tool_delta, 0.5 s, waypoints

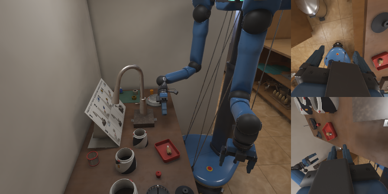R 92 666 899, 2 67 -74, -2 74 67, 23. L 345 634 473, 0 100 0, -93 0 36, 94. Base. Camera 780, -2 51 86, 100 4 0

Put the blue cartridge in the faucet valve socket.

R528599341494500501500 L500500500 B500500500
